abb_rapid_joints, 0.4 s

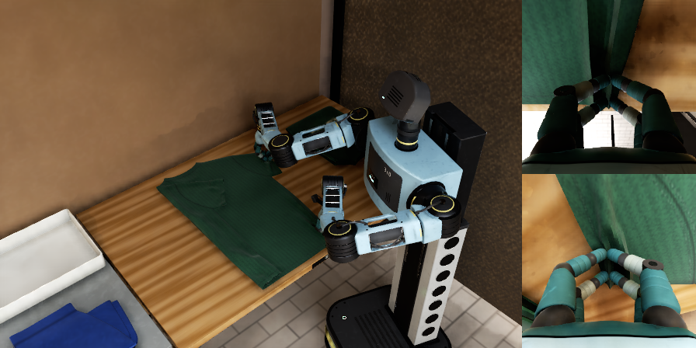R joints 74 7 97 93 106 86 91, 300 -600 15, 0 0 -100, 98 -20 0, 0, tips 18 -10 128, 19 5 127, -19 8 128, -19 -8 128. L joints 81 -5 -104 108 -103 80 -45, 236 -100 14, 0 0 -100, -94 -34 0, 0, tips 19 10 129, 19 -6 127, -19 -8 128, -19 8 128. Torso joints 654. Base. Camera 821 1074 1364, -22 -74 -64, -95 32 -4
T_ROB_R: MoveAbsJ [73.8,6.7,96.5,92.6,106.4,86.2,90.5], vmax, fine, tool0;
T_ROB_R: g_MoveTo 0.0;
T_ROB_R: Set_thumb [18.4,-9.8,128.3];
T_ROB_R: Set_index [18.6,5.2,126.8];
T_ROB_R: Set_middle [-18.6,7.9,127.9];
T_ROB_R: Set_ring [-18.6,-7.8,128.1];
T_ROB_L: MoveAbsJ [81.2,-5.2,-104.3,107.7,-102.7,79.8,-44.8], vmax, fine, tool0;
T_ROB_L: g_MoveTo 0.0;
T_ROB_L: Set_thumb [18.6,9.8,128.6];
T_ROB_L: Set_index [18.6,-5.9,127.1];
T_ROB_L: Set_middle [-18.6,-7.8,127.9];
T_ROB_L: Set_ring [-18.6,7.9,127.9];
Set_torso [654.4];
Set_base [0.0,0.0,0.0];

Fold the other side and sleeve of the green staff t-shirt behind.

T_ROB_R: MoveAbsJ [75.5,0.2,91.6,97.8,104.9,84.9,89.6], vmax, fine, tool0;
T_ROB_R: Set_thumb [18.4,11.7,115.8];
T_ROB_R: Set_index [18.6,-23.0,106.3];
T_ROB_R: Set_middle [-18.6,-24.0,104.9];
T_ROB_R: Set_ring [-18.6,23.6,105.6];
T_ROB_L: MoveAbsJ [82.2,-4.2,-103.0,108.2,-101.5,80.5,-45.7], vmax, fine, tool0;
T_ROB_L: Set_thumb [18.6,-12.6,115.5];
T_ROB_L: Set_index [18.6,23.2,106.5];
T_ROB_L: Set_middle [-18.6,24.2,105.0];
T_ROB_L: Set_ring [-18.6,-23.5,105.4];
Set_base [-0.1,-0.1,0.0];
